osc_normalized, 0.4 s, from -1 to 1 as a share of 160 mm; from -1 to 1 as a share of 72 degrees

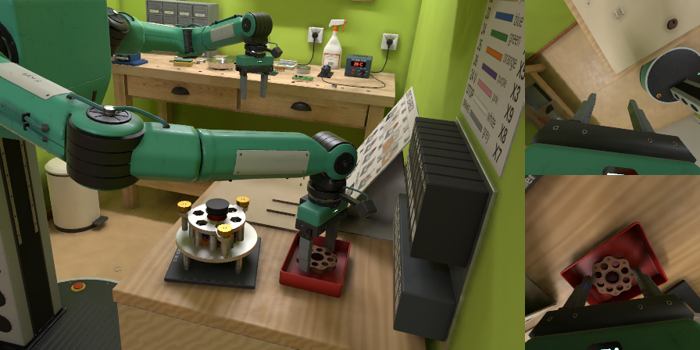R 749 -163 28, 0 0 -100, -45 -89 0, 80. L 470 429 184, 0 0 -100, -70 -71 0, 60. Camera 766 -878 503, -17 90 -41, 98 21 6

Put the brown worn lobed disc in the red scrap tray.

[-0.001, 0.002, -0.045, 0.000, 0.000, 0.000, -0.38, 0.000, 0.000, 0.000, 0.000, 0.000, 0.000, -0.10]
